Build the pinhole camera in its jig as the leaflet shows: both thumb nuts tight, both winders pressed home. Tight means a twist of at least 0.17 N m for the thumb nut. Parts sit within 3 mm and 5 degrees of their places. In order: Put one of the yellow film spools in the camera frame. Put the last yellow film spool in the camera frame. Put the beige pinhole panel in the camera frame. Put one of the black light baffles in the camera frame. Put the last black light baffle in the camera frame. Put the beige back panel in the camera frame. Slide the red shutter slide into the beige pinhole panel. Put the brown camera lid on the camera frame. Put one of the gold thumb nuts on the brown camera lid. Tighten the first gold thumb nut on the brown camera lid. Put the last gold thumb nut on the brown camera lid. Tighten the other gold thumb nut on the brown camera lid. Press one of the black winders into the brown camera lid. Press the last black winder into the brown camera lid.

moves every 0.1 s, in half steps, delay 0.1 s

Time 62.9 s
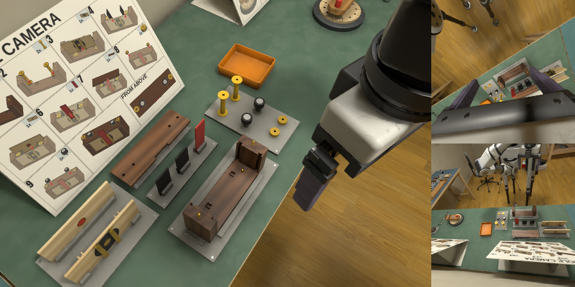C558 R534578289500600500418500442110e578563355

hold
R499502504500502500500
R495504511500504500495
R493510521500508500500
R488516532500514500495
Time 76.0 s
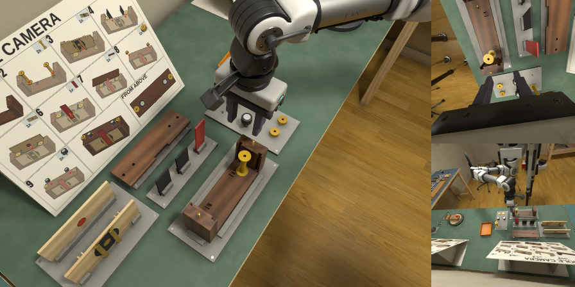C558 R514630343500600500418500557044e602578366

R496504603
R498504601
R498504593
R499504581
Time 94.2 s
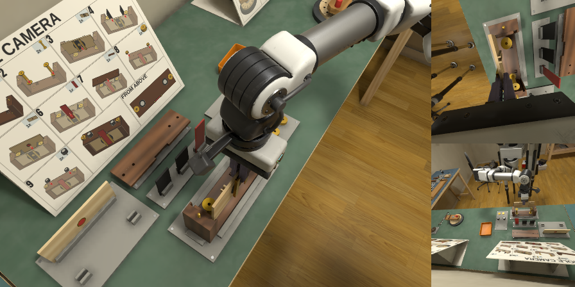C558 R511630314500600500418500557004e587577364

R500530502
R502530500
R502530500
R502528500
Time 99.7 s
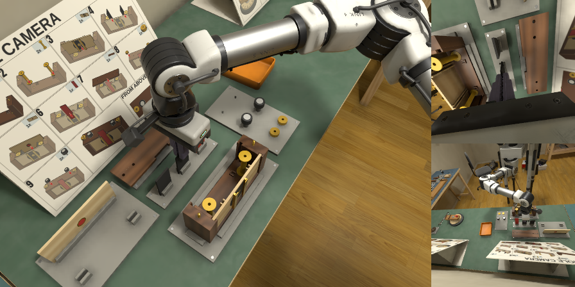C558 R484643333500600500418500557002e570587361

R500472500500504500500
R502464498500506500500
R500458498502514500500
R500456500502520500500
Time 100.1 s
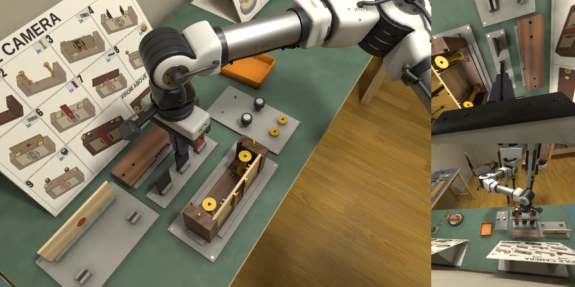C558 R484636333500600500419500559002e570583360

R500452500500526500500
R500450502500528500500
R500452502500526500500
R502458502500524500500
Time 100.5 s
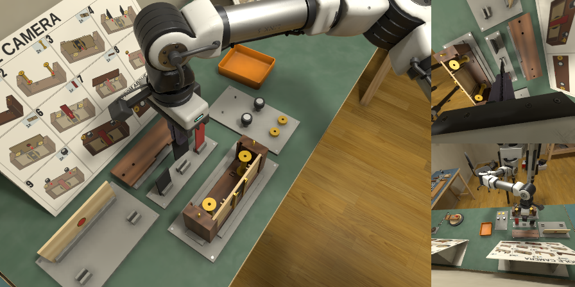C558 R484628333500600500430500571002e570579359

R506468499500522500500
R508476499500522500500
R510484497500522500500
R514490496500522498500
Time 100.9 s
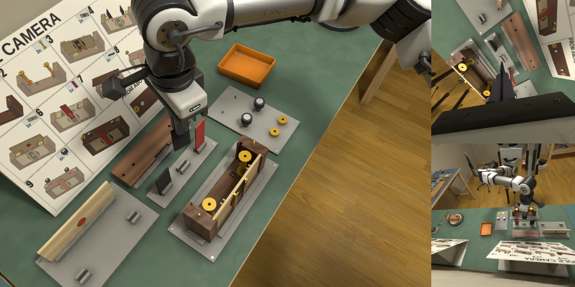C558 R485620333500600501445499583002e572574358

R518496496500524500500
R520498495500526500500
R525498495498530500500
R529498494498534500500
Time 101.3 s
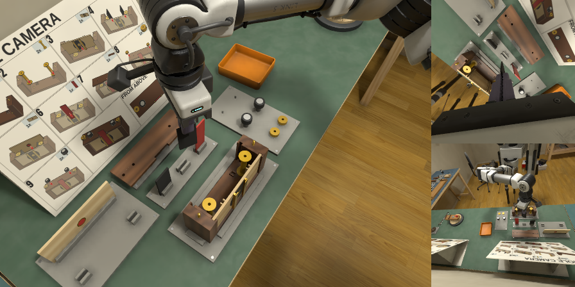C558 R488619332500600501458499591002e574572358

R529500494500536500500
R529500492500538498500e521502507
R531500492500538498500e520516513
R531500494500536500500
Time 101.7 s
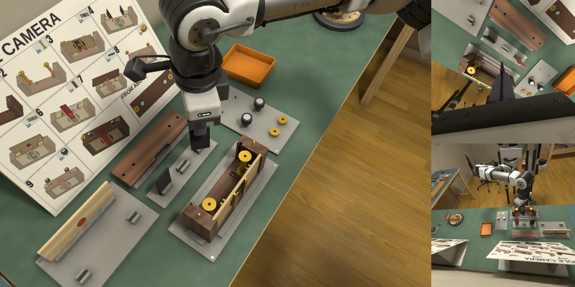C558 R495619330500600500486500599002e581572360

R531498494500536500500
R529500492500536500500
R529500490500538500500e525492503
R529500492500538500500e521506507
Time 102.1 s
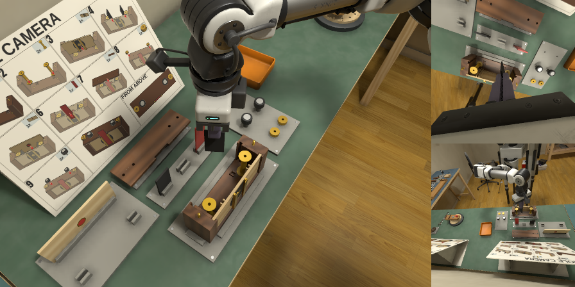C558 R501619329500600500509500600002e585570361

R531500494500536498500e520518511
R529502494500536498500
R527502492500534500500
R525498493500530500500
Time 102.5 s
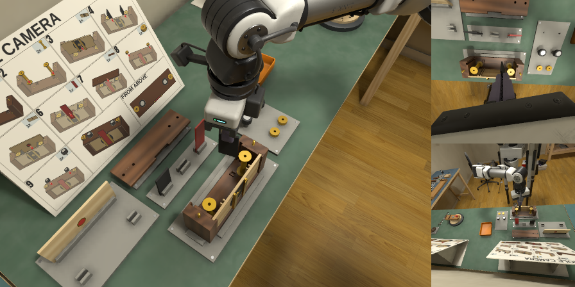C558 R507619328501600500535500594002e590572362

R524500495500524500500
R518502496500520500500
R512506496500516500500e509508505
R510510497500512500500e501522510
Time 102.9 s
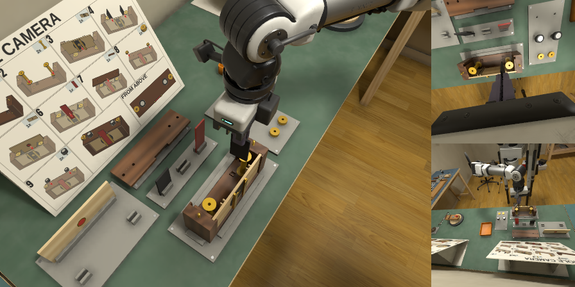C558 R512619326500600500552500585002e594569362

R506514499e497528510
R500514500e495526509
R498510500
hold
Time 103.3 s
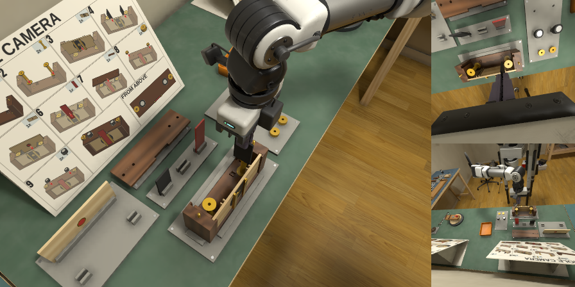C558 R513622326500600500557500582002e594575364

hold
hold
R500502500
R500504498500502500500
R500506498
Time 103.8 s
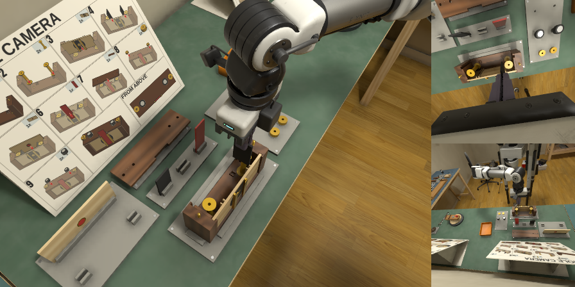C558 R513622326500600500557500582002e594575364

R500506500
R500506500
R500508500
R500508500
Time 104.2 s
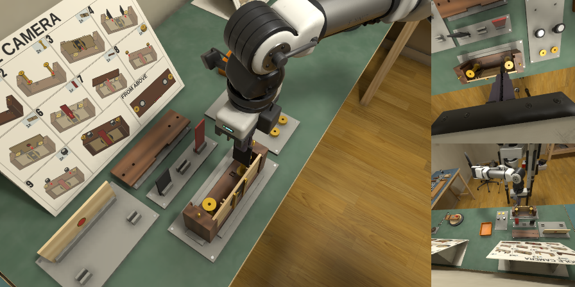C558 R513623326500600500557500582002e594575364

R500506500
R500504500
hold
hold
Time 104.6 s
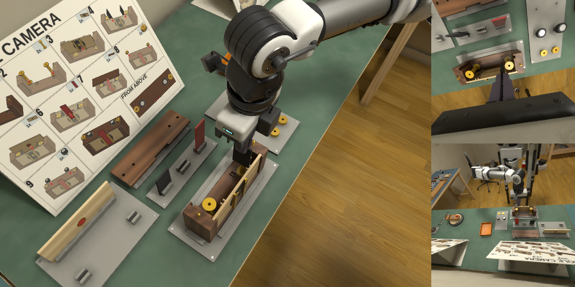C558 R513625326500600500557500582002e594576364

hold
R500508502
R500518502
R500526500
R500530500
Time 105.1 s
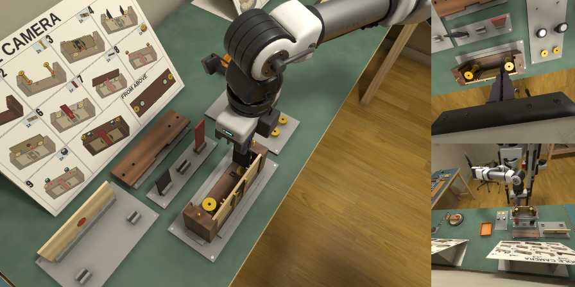C558 R513627326500600500557500582002e594576365

R500532500
R500532500
R502530500
R502528498
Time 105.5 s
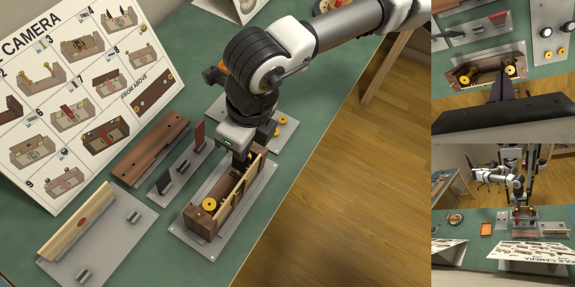C558 R513633326500600500557500582002e594579365

R500522500
R500516500
R500512500
R500508500
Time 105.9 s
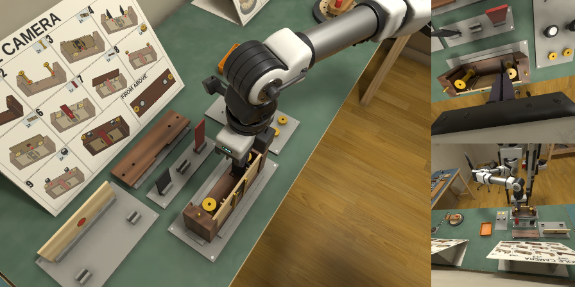C558 R513638326500600500557500582002e594581366

R500504500
hold
hold
R500500500500500500514
R498500500500500500507
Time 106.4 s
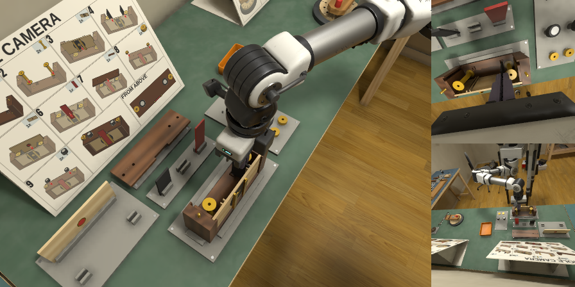C558 R513639326500600500557500582002e594582366

hold
R500500500
hold
hold
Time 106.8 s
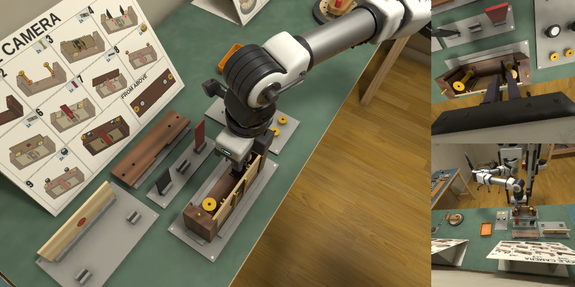C558 R513639326500600500557500582016e594582366

hold
hold
R500492500
R500482500500498500500
R498472500
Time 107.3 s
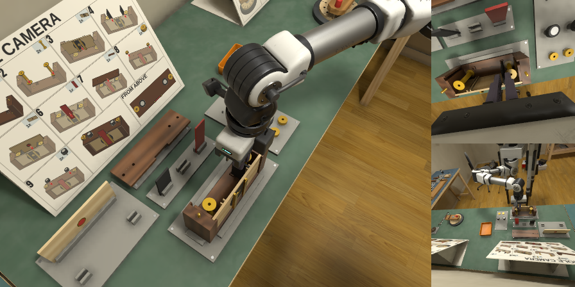C558 R513638326500600500557500582009e594581366

R496470501500496500500
R492476499500492500500
R490486499500488500504
R488496500500484500500
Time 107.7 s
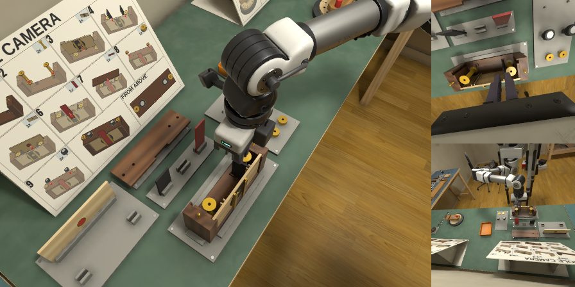C558 R512632326500600500552500585009e593579365

R486500498500480500500
R479502497500476500500e476516501
R475502495500472500500
R471502496500468500500
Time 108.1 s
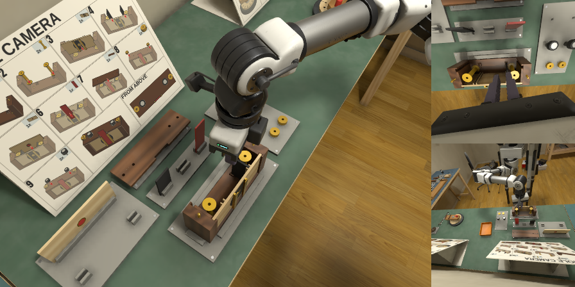C558 R508632325500600500540500592013e590581365

R471502494500464500500
R469502494500464500500
R469502496500464500505
R469502496500462500500
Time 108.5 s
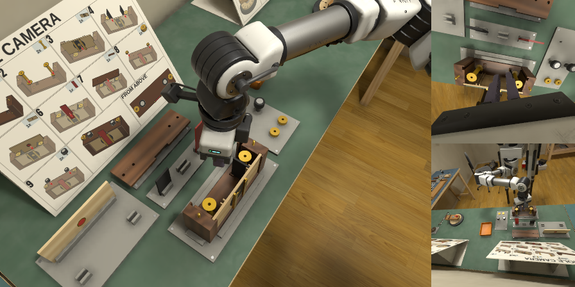C558 R502633324500600500516500599013e583583365

R469502496500462500503
R471500496500464500500
R471500496500464500504
R471500496500464500500
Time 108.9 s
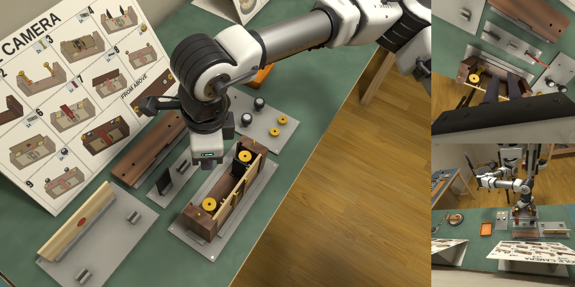C558 R495633324501600500486500599016e576585363

R469502494500464502503
R469502496500464502500
R469502496500464500500
R469500496500464500500
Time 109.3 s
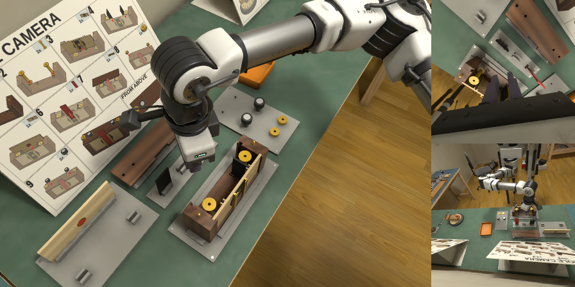C558 R490633323500600500463500593019e571587362

R469500494500464500500
R471500496500464500500
R471502496500464500503
R469502496500464500500
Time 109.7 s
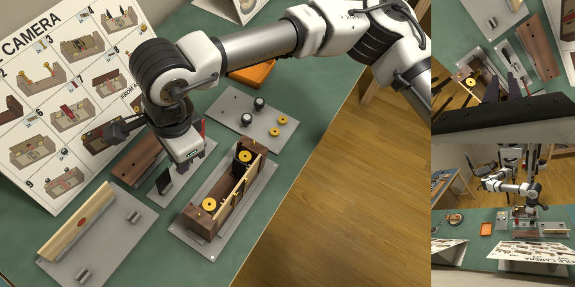C558 R483633322501600500440500580019e565588359

R471502496500466500504
R475502497500472502500
R480504499500476502500
R484510498500480500500
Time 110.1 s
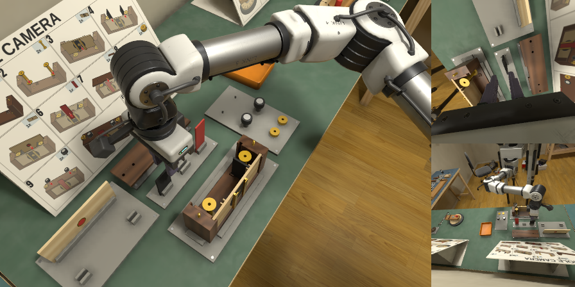C558 R477634321500600500423500563023e559589356

R488520498500484500500
R492530499
R496536501500496500500
R500534500
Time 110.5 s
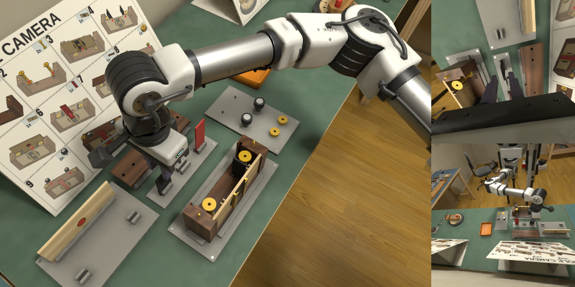C558 R475638321500600500418500557023e558591356

R500524500
R500510500
hold
hold
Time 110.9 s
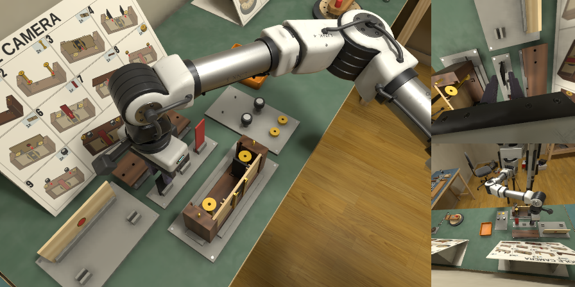C558 R475643321501600500418500557023e558594356

R500500500500500500476
hold
hold
hold
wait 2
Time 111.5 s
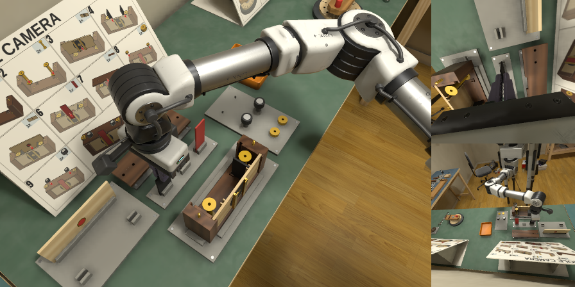C558 R475643321501600500418500557003e558594356

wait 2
R500492500
R500482498
R500472498500502500500
R500466500500506500500
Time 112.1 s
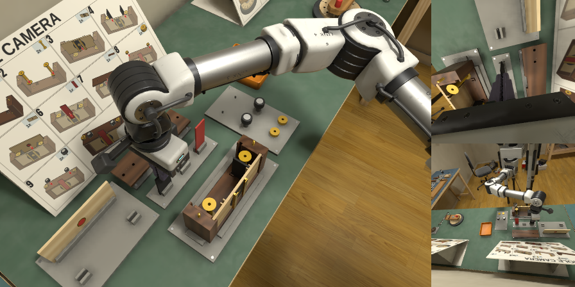C558 R475641321501600500418500557002e558593356

R500460502500514500500
R500456502500522500500
R500450500500526500500
R502446500500528500500e499476492
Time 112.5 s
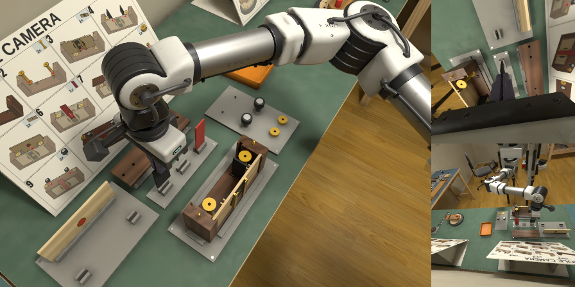C558 R475633321500600500423500564002e558589355

R502450500500526500500
R502458500500524500500
R504466497500522500500
R506474497500522500500
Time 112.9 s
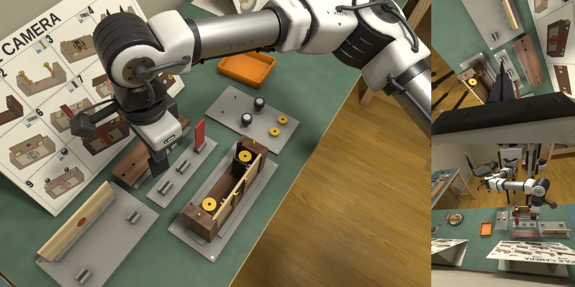C558 R476623321500600500437500577002e558584354

R510484497500522500500
R511490494500522500500
R515494492500524500500
R519498489500526500500
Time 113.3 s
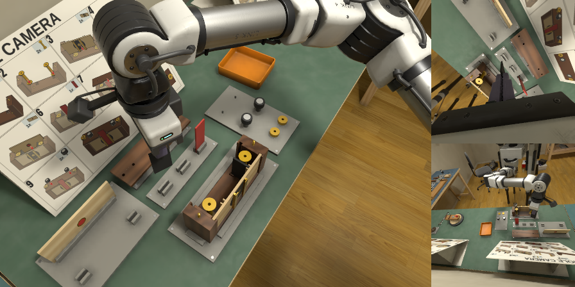C558 R478619320500600500452500588002e560580354

R521500489500530500500
R523500489500534500500
R524500487500538498500
R526502486500538498500
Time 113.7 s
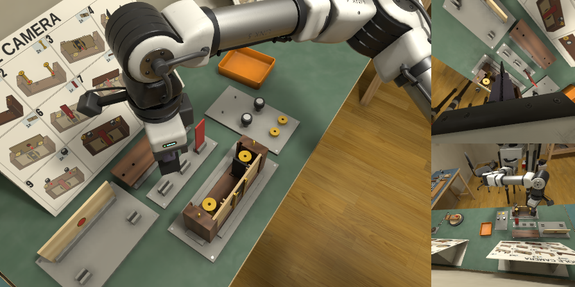C558 R482619317500600500473500596002e563578355

R526502486500536500500
R527502488500536500500
R528500486500536500500
R529500488500538500500
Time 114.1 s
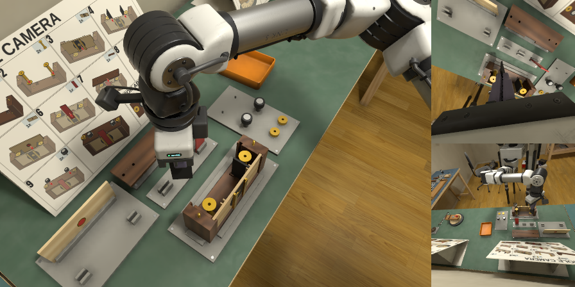C558 R487619315500600500496500600002e566576356

R528498486500538500500e519492508
R528498486500536498500
R526500486500536498500
R526500486500536500500
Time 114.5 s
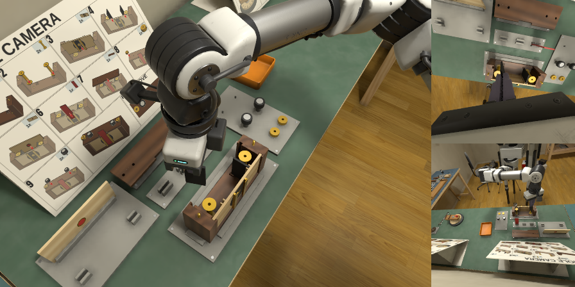C558 R493619312500600500523500597002e570574357

R525498489500534500500
R521498489500530500500
R517500492500526500500
R515500492498520500500
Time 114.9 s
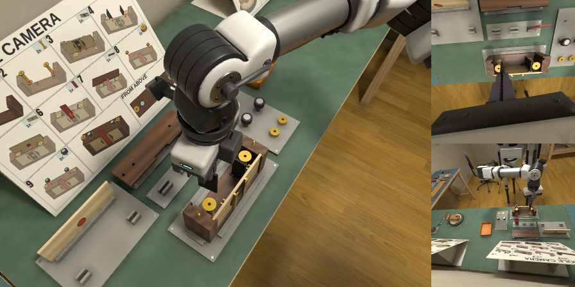C558 R499619309500600500548500588002e575570357

R511504492498514500500e507504505
R510510497500510500500e499518508
R506516499500506500500e495526509
R502518500e493528509
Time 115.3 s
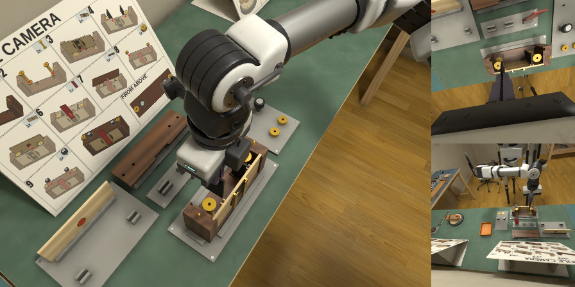C558 R501619308500600500556500583002e575571358

hold
hold
hold
R500504500
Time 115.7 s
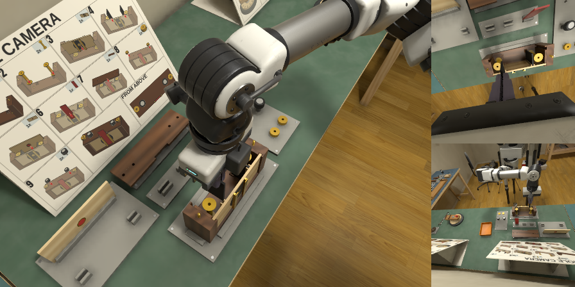C558 R501622308500600499557500582002e575575359

R500508500
R500508500
R500506500
R500506500
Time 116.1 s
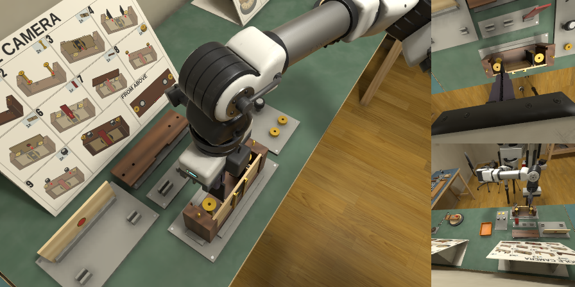C558 R501623308500600499557500582002e575575359

R500508500
R500508500
R500506500
hold
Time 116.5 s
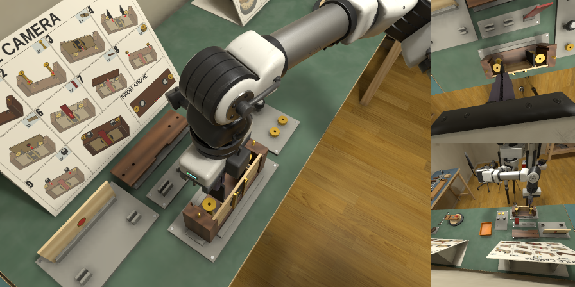C558 R501625308500600499557500582002e575576360

hold
hold
R500508498
R500516498
R500526500
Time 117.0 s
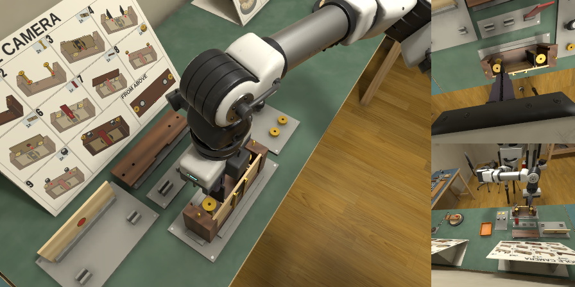C558 R501626308500600499557500582002e575576360

R500530502
R500532502
R500532500
R502532500
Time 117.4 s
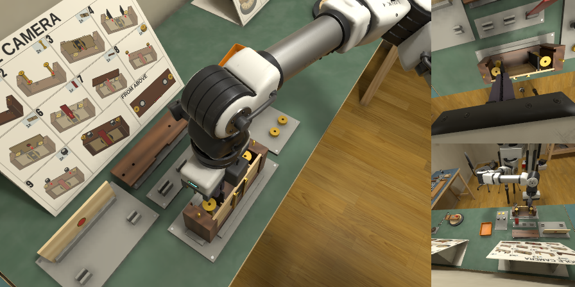C558 R501632308500600499557500582002e574579361

R500530500
R500524500
R500516498
R500510500
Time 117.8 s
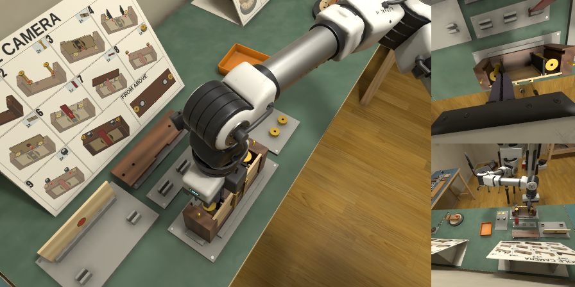C558 R501638308500600499557500582002e574581361

R500508500
hold
hold
hold
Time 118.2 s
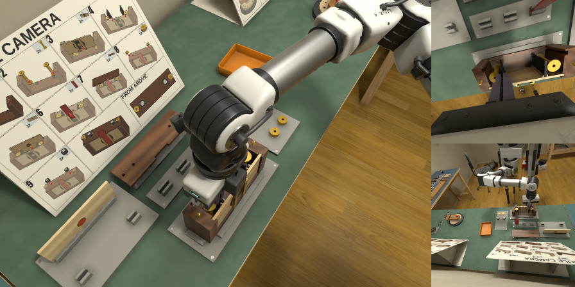C558 R501639308500600499557500582002e574582362

R500500500500500500514
R500500500500500500507
hold
hold
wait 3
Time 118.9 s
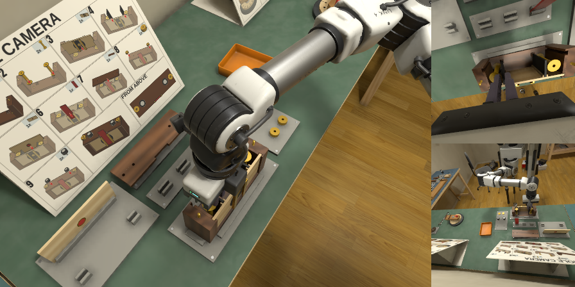C558 R501639308500600499557500582009e574582362

hold
R500492500
R498482500
R496470501
